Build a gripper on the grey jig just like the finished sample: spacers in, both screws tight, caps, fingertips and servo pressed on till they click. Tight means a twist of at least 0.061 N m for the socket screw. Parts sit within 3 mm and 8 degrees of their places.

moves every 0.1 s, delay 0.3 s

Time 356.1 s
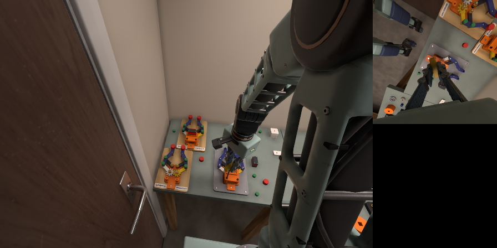C547 R543645336501600501442500581014e533505283

R500501500500508500500
R500502500500508500500
R500502500500508500500
R500502500500508500500
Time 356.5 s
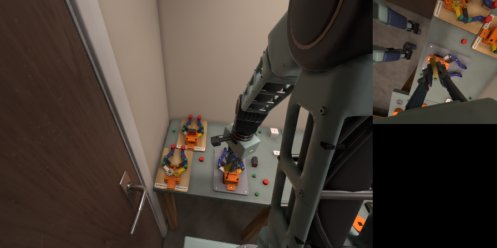C547 R543645336501600501454500589014e533505283

R500501500500508500500
R500501500500508500500
R500502500500508500500
R500502500500508500500
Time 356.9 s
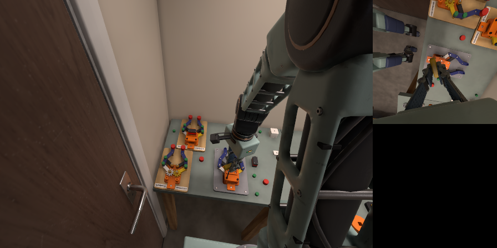C547 R543645336501600501463500593014e532505283

R500502500500508500500
R500501500500508500500
R500501500500508500500
R500502500500508500500
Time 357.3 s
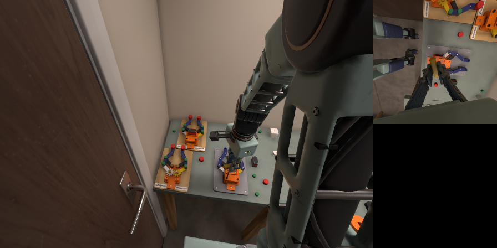C547 R543645336501600501477499597014e531505283

R500502500500508500500
R500502500500508500500
R500501500500508500500
R500501500500508500500
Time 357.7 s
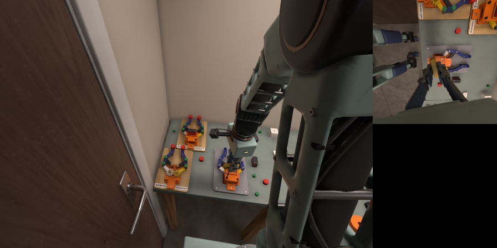C547 R543645336501600501489499599014e531505283

R500502500500508500500
R500502501499508500500
R500501501499508500500
R500501500500508500500
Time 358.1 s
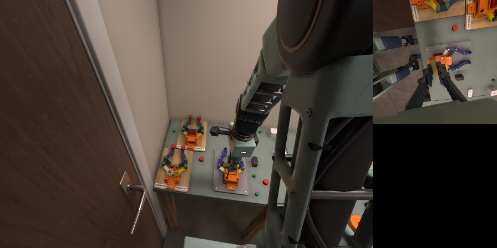C547 R543645336501600501499499600014e530505283

R500502499501508500500
R500502500500508500500
R500501500500508500500
R500501500500508500500
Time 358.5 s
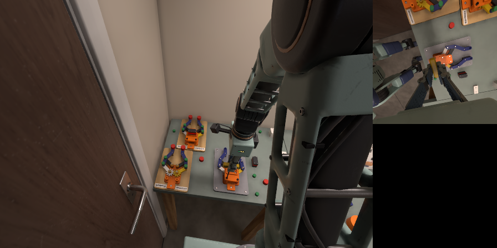C547 R543645336501600500513500599014e530505284

R500501500500506500500
hold
hold
hold
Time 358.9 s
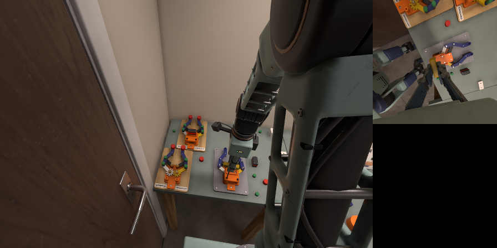C547 R543645336500600500525500597014e529505284

R500499500
R500498500
R500497500
R500496500
R500497500
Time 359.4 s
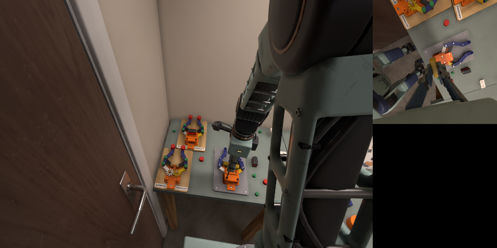C547 R543645336501600500527500596014e529505284

hold
hold
hold
R500500500500490500500
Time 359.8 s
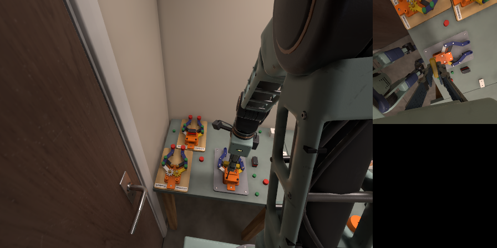C547 R543643336501600500527500596014e529505282

R500500500500473500500
R500500500500461500500
R500500500500457500500
R500500500500457500500
R500500500500457500500
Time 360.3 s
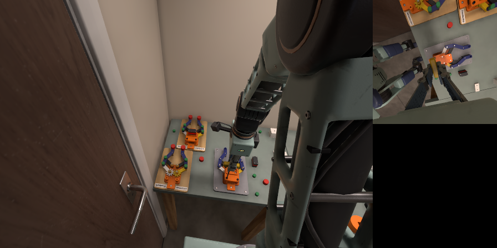C547 R543643336501600500516500599014e530505282

R500500500500458500500
R500499500500457500500
R501499500500457500500
R500500500500457500500
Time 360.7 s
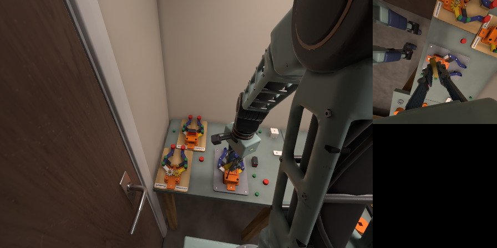C547 R543643336501600500446500584014e533504282

R500501500500457500500
R500500500500457500500
R500500500500457500500
R500500500500457500500
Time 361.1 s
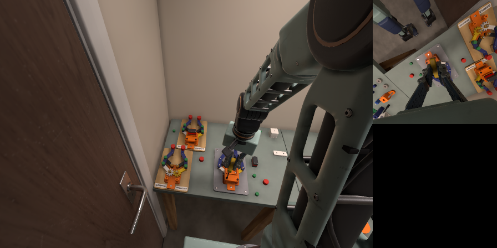C547 R543643336500600501409500542014e536504281

R500500500500457500500
R500500500500457500500
R500500500500466500500
R500500500500483500500
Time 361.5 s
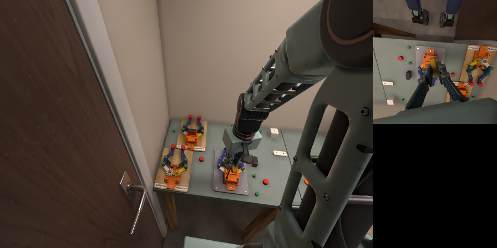C547 R543643336500600501402500479014e539504281

hold
hold
hold
hold
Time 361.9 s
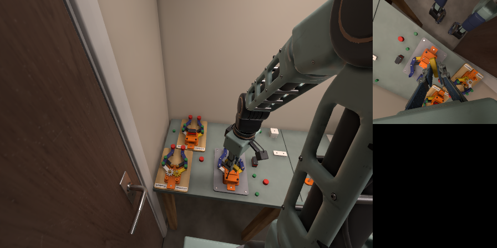C547 R543643336499600501428500431014e541504281

hold
R500501500
R500502500
R500503500
hold
R500502500
R500502500
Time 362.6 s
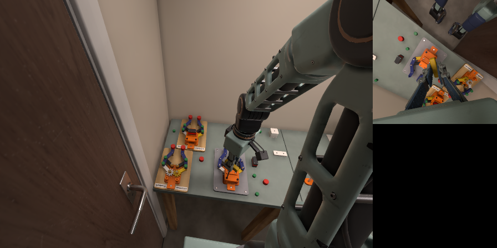C547 R543644336499600501428500430014e541504282

R500502500
R500502500
hold
R500502500
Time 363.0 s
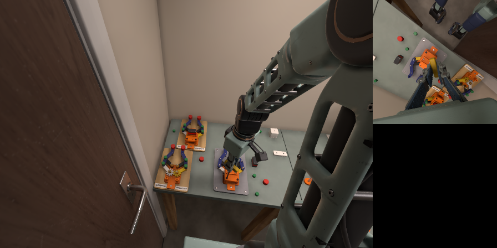C547 R543645336499600501428500430014e541504283

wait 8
R500501500
hold
hold
R500500500500501500500
R500500500500504500500
R500500500500505500500
R500500500500506500500
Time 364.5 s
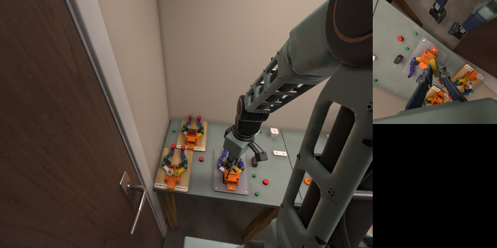C547 R543645336499600501428500431014e541504283

R500501500500506500500
R500501500500506500500
R500501500500505500500
R500500500500505500500
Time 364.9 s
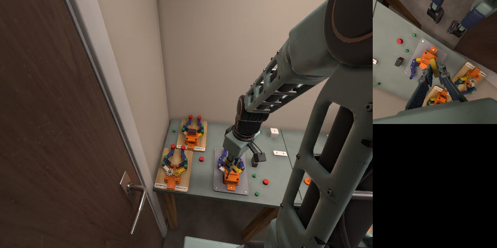C547 R543645336499600501423500437014e540504283

R500500500500506500500
R500501500500506500500
R500501500500506500500
R500501500500506500500
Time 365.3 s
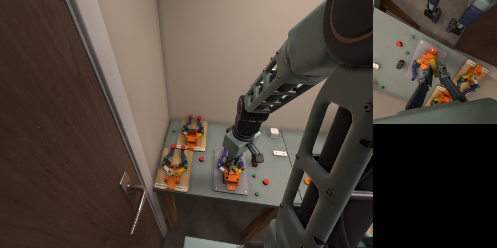C547 R543645336499600501418500443014e540504283

R500500500500506500500
R500500500500505500500
R500501500500505500500
R500501500500506500500
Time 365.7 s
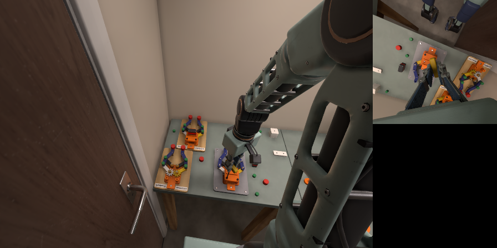C547 R543645336499600501413500451014e540504283

R500501500500506500500
R500500500500505500500
R500500500500505500500
R500500500500506500500
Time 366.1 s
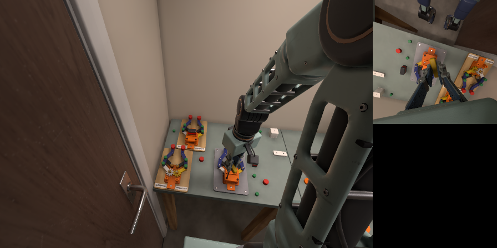C547 R543645336499600501409500458014e539504283

R500501500500506500500
R500501500500506500500
R500501500500506500500
R500501500500506500500
